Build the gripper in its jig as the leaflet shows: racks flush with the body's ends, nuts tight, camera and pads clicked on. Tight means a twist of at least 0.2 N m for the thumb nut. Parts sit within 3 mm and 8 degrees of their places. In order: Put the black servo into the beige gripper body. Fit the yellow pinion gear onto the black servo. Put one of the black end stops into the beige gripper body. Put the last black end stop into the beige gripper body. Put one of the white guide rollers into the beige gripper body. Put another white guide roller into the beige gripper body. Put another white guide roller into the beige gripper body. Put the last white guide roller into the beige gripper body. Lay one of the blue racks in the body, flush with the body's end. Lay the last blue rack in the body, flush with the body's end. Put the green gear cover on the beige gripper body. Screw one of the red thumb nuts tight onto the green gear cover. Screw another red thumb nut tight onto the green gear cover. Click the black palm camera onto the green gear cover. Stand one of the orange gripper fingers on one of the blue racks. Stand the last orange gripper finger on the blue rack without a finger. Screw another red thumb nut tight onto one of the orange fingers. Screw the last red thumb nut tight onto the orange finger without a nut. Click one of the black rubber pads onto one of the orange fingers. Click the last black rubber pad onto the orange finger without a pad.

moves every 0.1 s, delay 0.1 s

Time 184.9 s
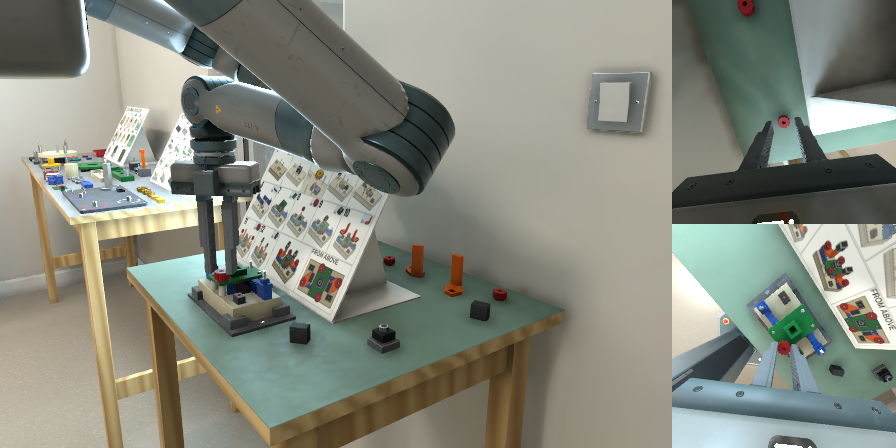C514 R453572451500600500592500462024e514516394 L497583553500600500414500450040e423473564

R499500499500569500500
R499500499500568500500
R499500499500559499500e481519489
R499500499500548499500e495505497
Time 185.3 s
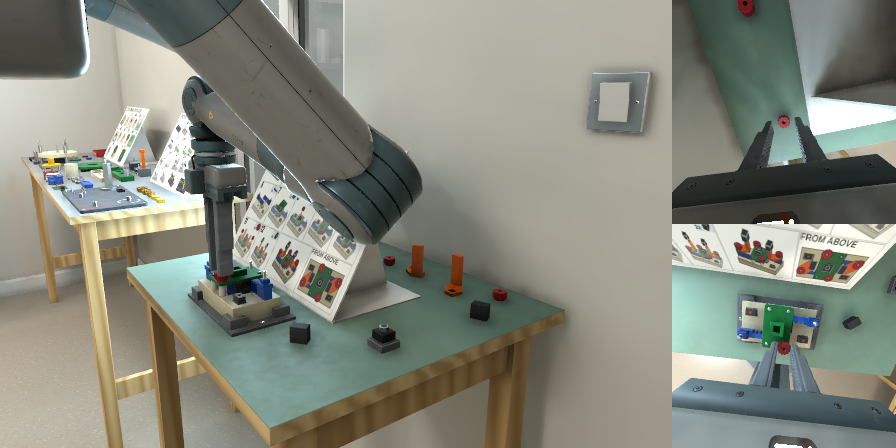C514 R453572451499600500539500408024e505527388 L496583553500600500414500450040e423473564

R499500499500530499500
hold
R500499499500505500500
hold
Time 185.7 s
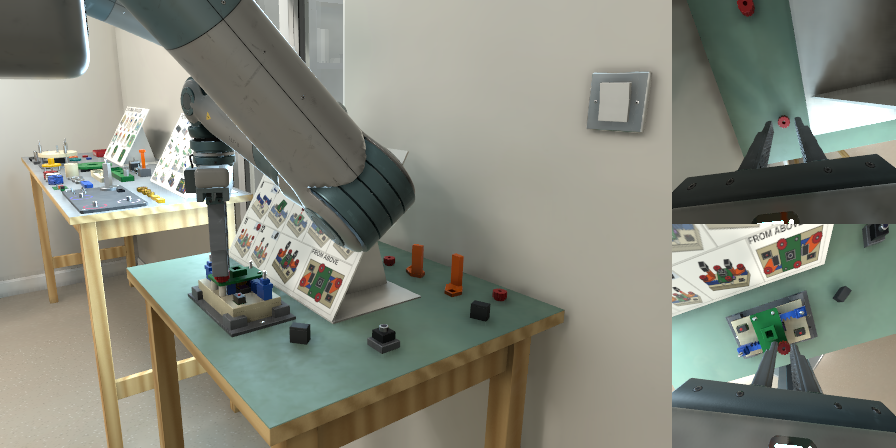C514 R453572451500600500514500401024e505527388 L497583554500600500414500450040e423473564

hold
R500499499500489500506e515486507
R500499499500476500500
R500499499500458500500
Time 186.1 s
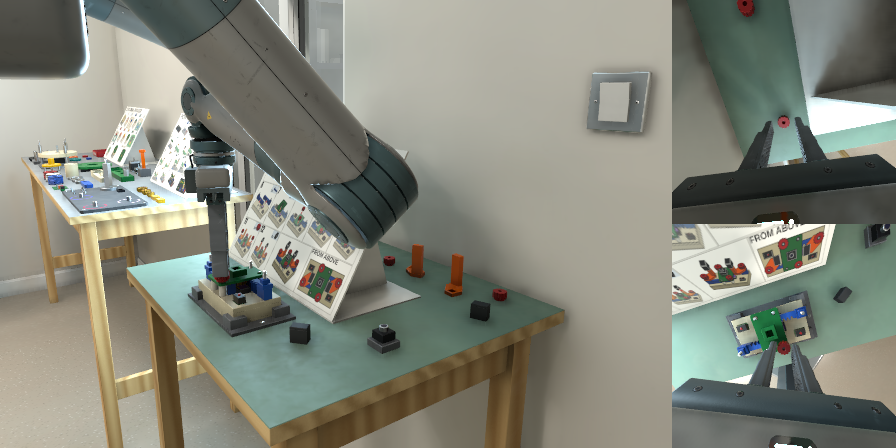C514 R454572451500600500524500403030e508524390 L496583553500600500414500450040e423473564

R499500499500444500500
R499499499500435500500e529464521
R499499499500432501500
R499499499500431501500
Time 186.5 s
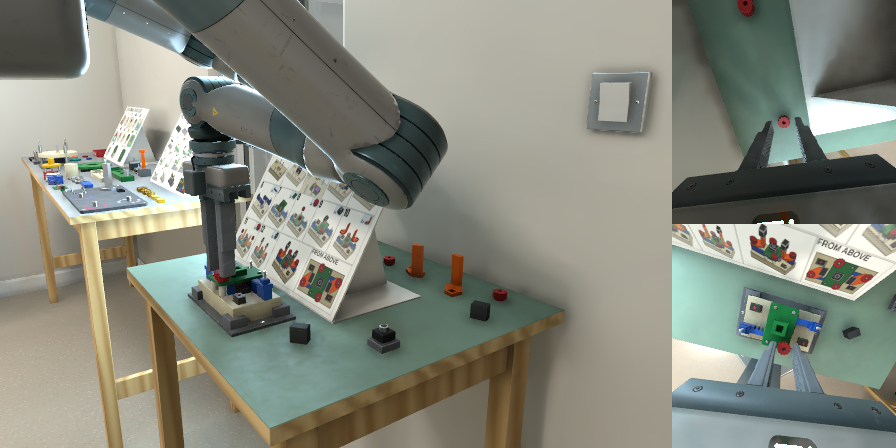C514 R453572451501600500580499440030e517513396 L497583553500600500414500450040e423473564

R499499499499431501500
R499499499500431500500e521461525
R500499499500431500500
R500499499500431500500
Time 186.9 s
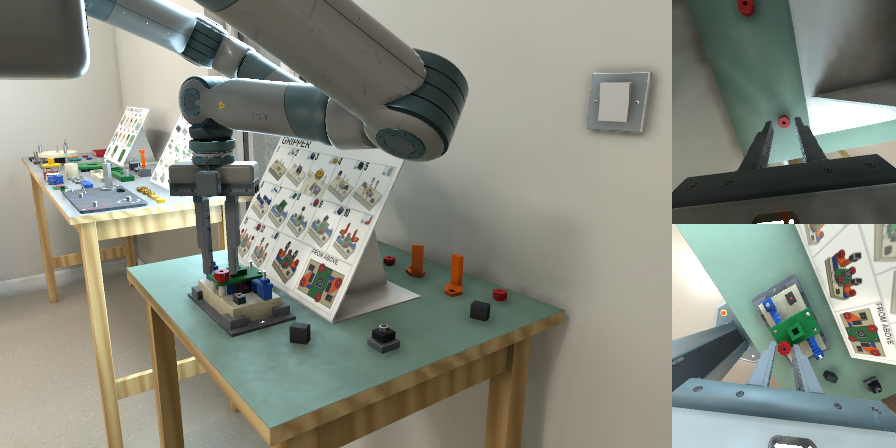C514 R453572451501600500599499515030e523501405 L497583553500600500414500450040e423473564

R500499499499431501500
R499499499499430501500e511458528
R499499499499430500500
R499499499500430500500
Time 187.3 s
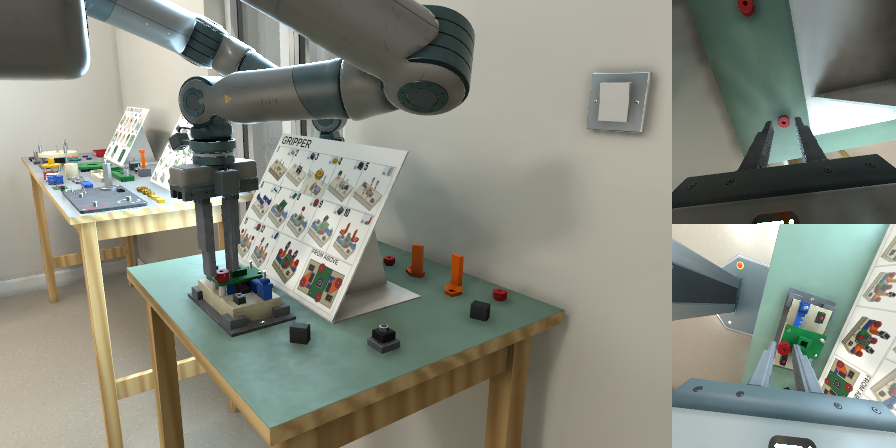C514 R453572451501600500558500582030e527488414 L497583554500600500414500449040e423473564

R499499499500431500500e504457530
R500499499499431501500
R500499499499431500500
R500499499499431500500e495457533
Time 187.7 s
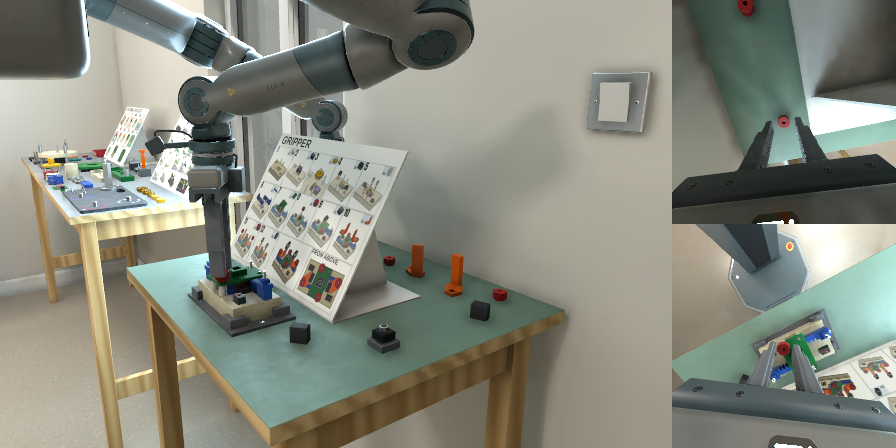C514 R453572451500600500481500598030e527475424 L496583554500600500414500450040e423473564

R499499499500431500500
R500499499500431500500e488454536
R499499499500430500500
R500499499499430500500
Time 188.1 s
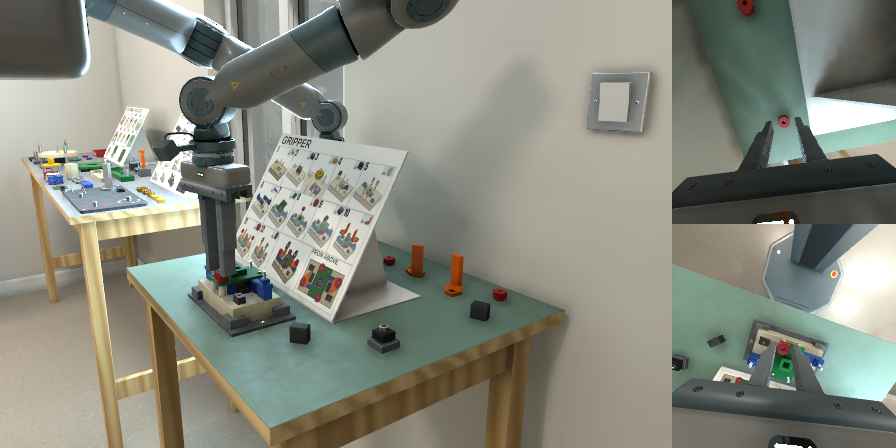C514 R453572451500600501416500555030e524461436 L497583554500600500414500450040e423473564

R500499498499431500500e476453539
R500499499499431500500
R500499498500433500500
R500499498500442500500e477472525
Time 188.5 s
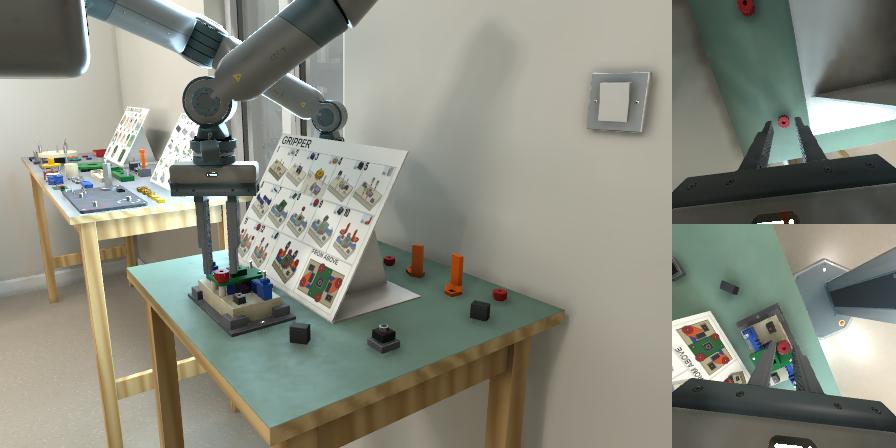C514 R453572452500600500402500478030e515446450 L496583554500600500414500450040e423473564

R500499498500454500500e490487510
R500499498500472500500
R500499498500488500491e505502495
R500499499500506500500e516514483
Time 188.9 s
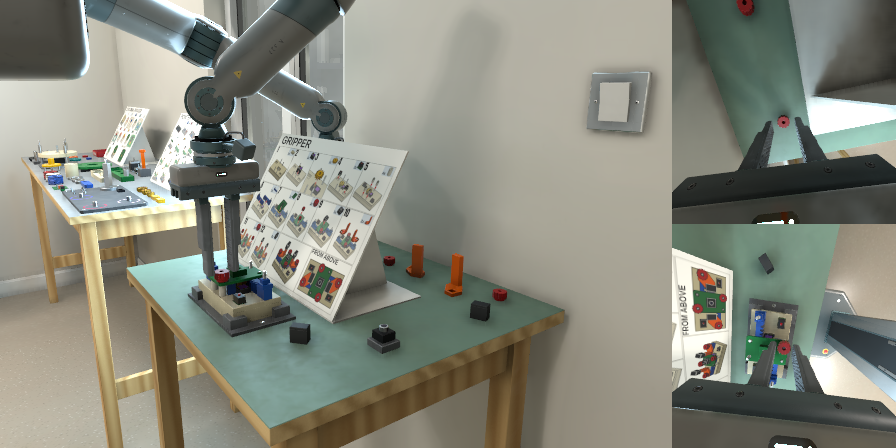C514 R454572451499600500419500441025e512443452 L496583554500600500414500450040e423474564

R499499499500523500500e530535464
R499500499500541500500e542563440
R500500498500556500500e542579426
R501501496500565500500
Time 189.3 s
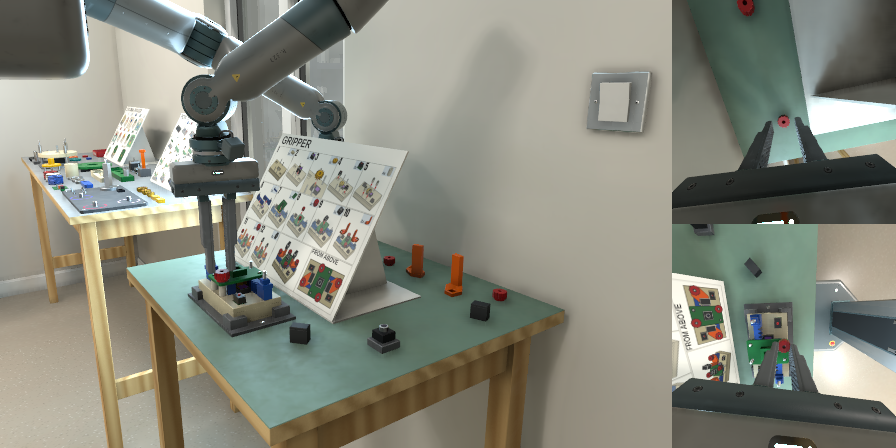C514 R453571452500600500403500475021e524460437 L496583554500600500414500450040e423473564

R501501496500559500500
R500501497500538500500
R498499500500489500500e499490506
R498499500500476500500
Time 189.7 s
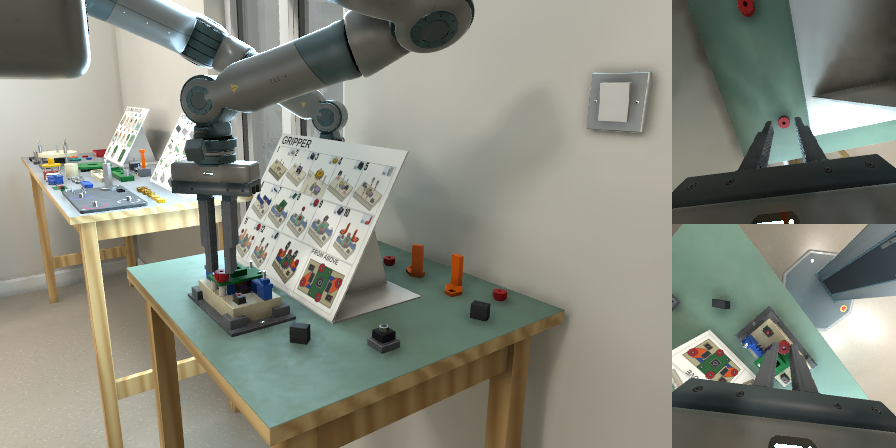C514 R453571451500600500402500520021e527472426 L497583553500600500414500450040e423473564

hold
hold
hold
R500499499500500500509
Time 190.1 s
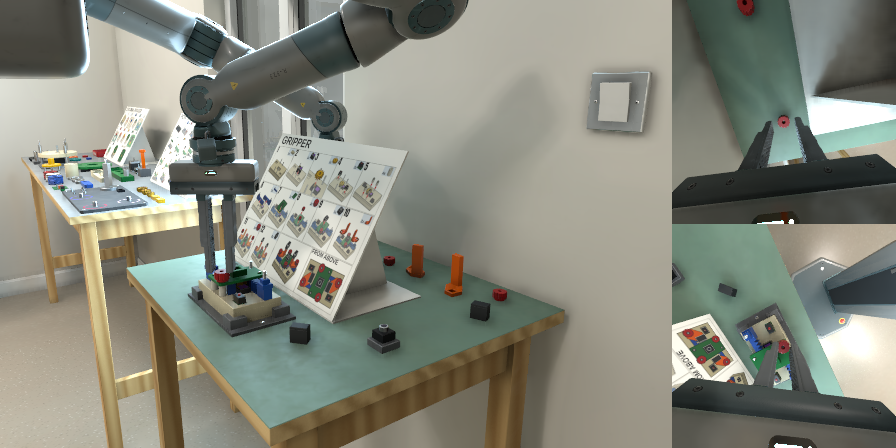C514 R453571452500600500400500502021e527468429 L496583554500600500414500450040e423473564

hold
hold
hold
hold
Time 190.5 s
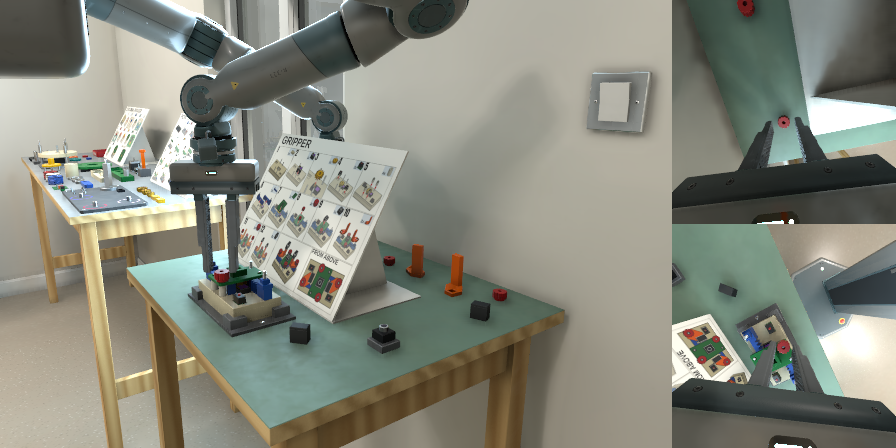C514 R453571452500600500400500502030e526468429 L496583554500600500414500450040e423473564

hold
R500500498
R501502497
R501504497
hold
R500502498500503500491
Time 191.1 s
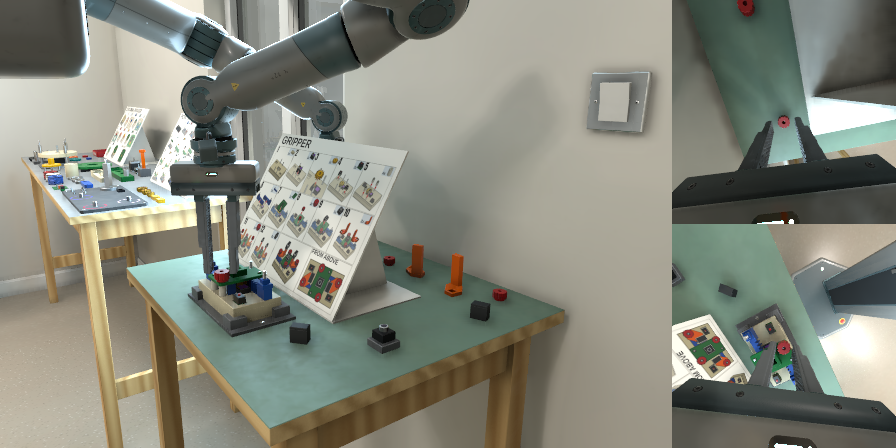C514 R454572451500600500400500502030e527469429 L496583554500600500414500450040e423473564

R500500498500512500500
R500500498500525500500
R500500498500541500500
R500500498500553500500
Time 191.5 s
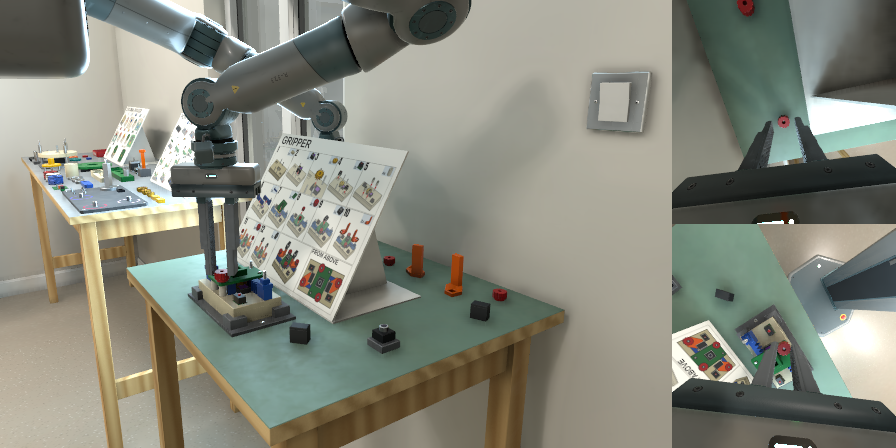C514 R454572451500600500402500519024e528473425 L496583554500600500414500450040e423473564

R500500498500560500500
R499500498500563500500
R499500498500564499500e498536472
R499500498500564499500
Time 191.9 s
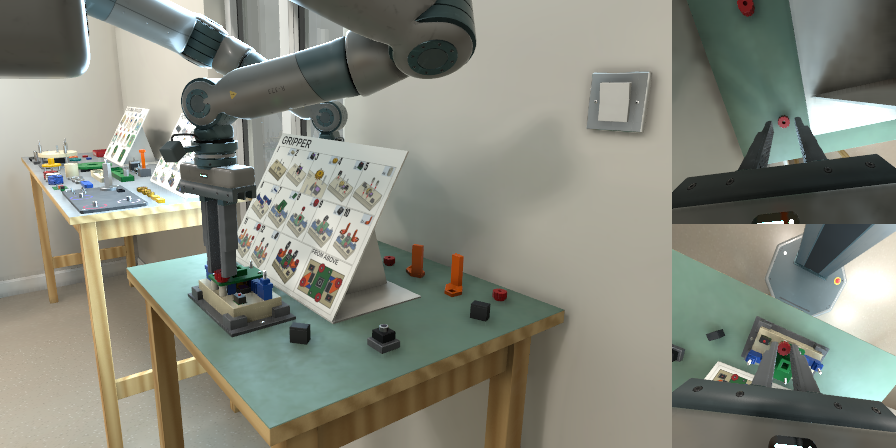C514 R454572451500600500436500577024e527486415 L496583554500600500414500450040e423473564

R499500499501564500500
R499500499501564500500
R499500499501564500500
R500499499500564500500
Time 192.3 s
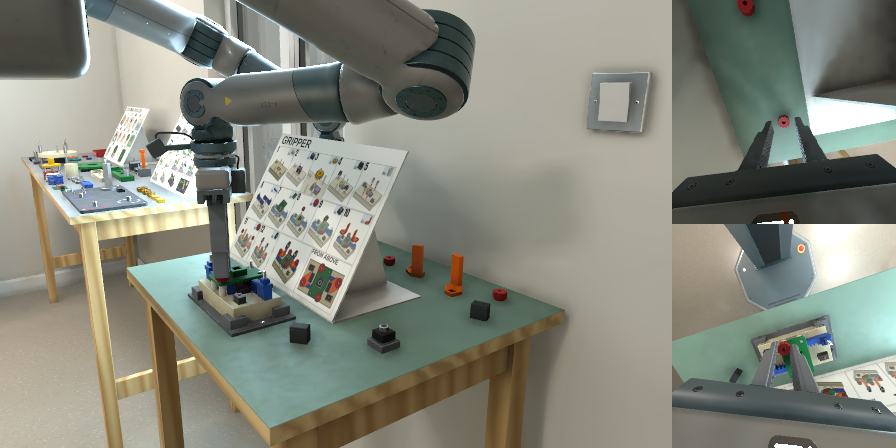C514 R454572451500600500504500600024e525498406 L496583554500600500414500450040e423473564

R499499499500564500500
R499499499500564500500e485531477
R499500499500564499500
R500499499500561499500
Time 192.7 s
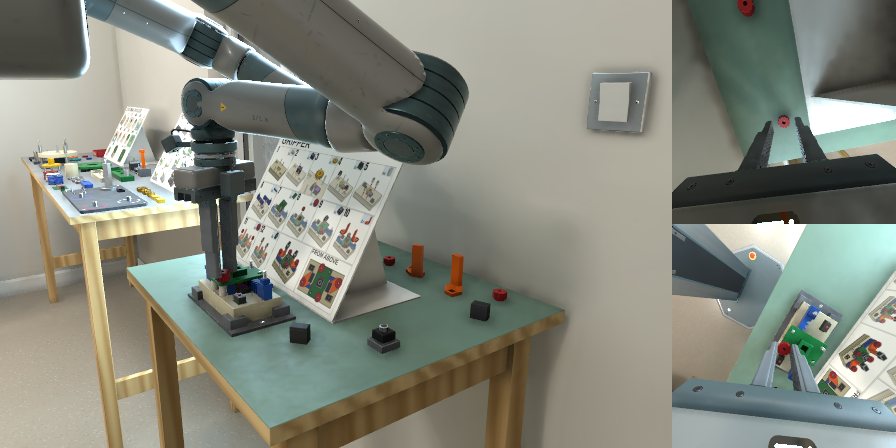C514 R454572451500600500570500571024e519509399 L497583554500600500414500450040e423473564

R500499499500552499500e488519486
R500500498501539500500e496505494
R500500499501523500500
R500500499500511500510
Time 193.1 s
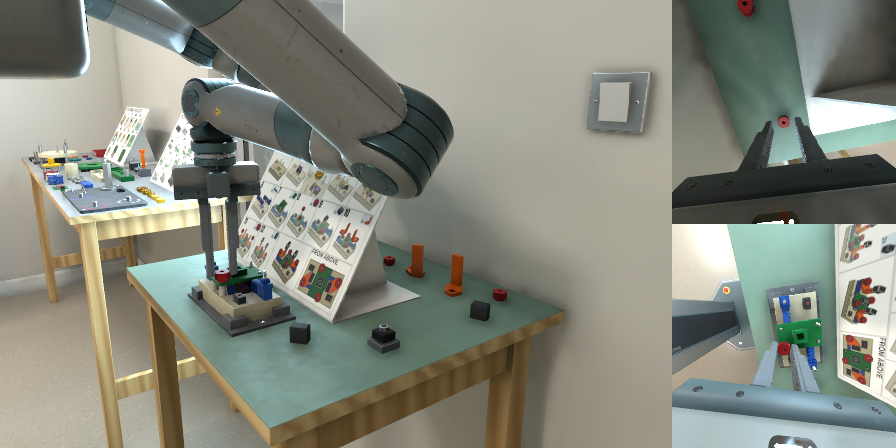C514 R454572451500600500598500522024e516514395 L496583553500600500414500450040e423473564

R500502499500503500506
R499504499
hold
R499501499500504500482
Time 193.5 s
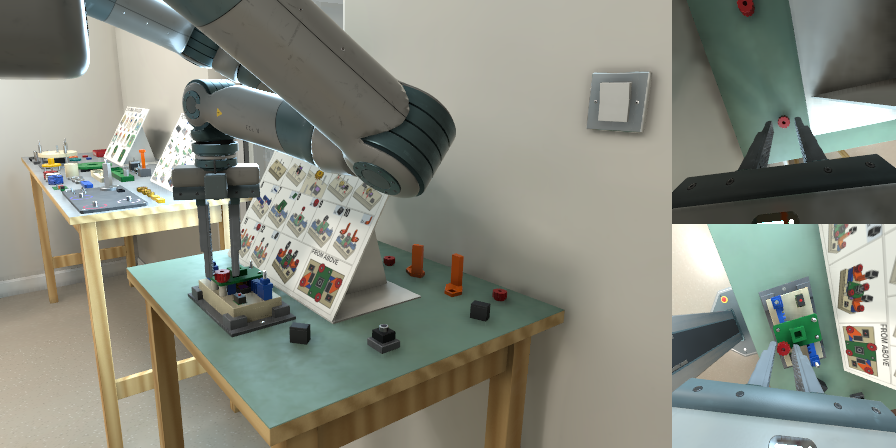C514 R454573451500600500599500516030e516514395 L497583553500600500414500450040e423473564

R499500499500518500500e498503498
R499500499500531499500e499502499
R499500499500541499500e498503498
R500500499500544500500e500500499
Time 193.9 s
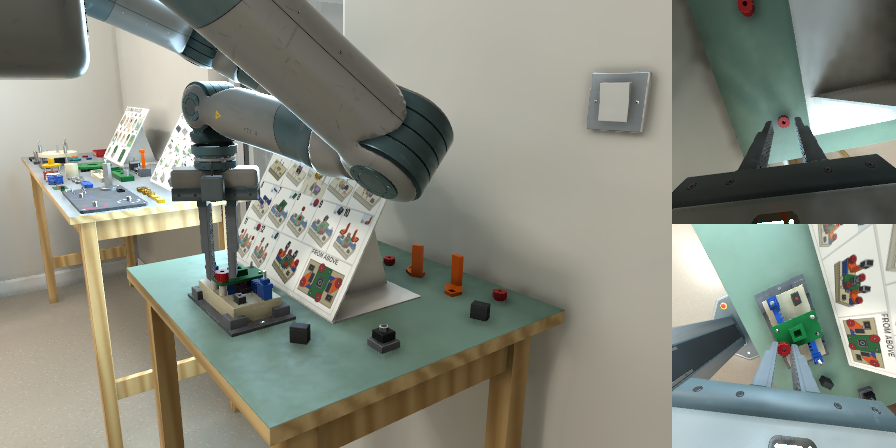C514 R454574451500600500600500495023e516515395 L496583553500600500414500450040e423473564

R500500499500545500500e499502497
R500499499500541500500e502497501
R500499499500528499500
hold
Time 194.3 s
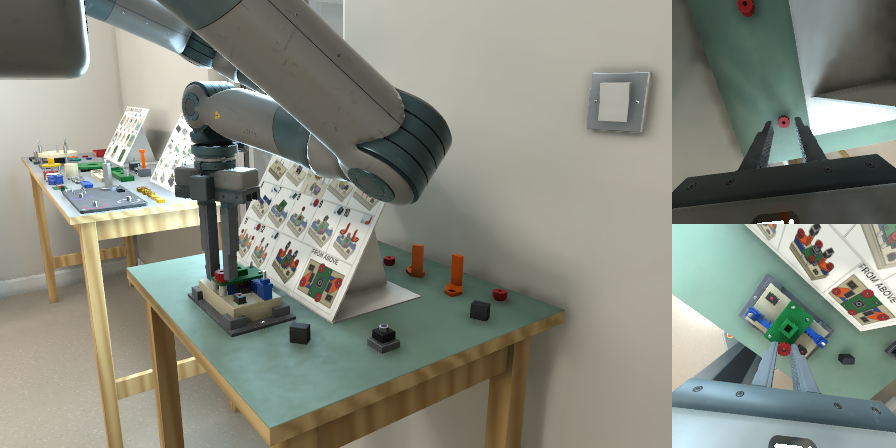C514 R454574451500600500585500448023e516515394 L496583553500600500414500450040e423473564

hold
R500499499500501500500
hold
hold
R500499499500510500500
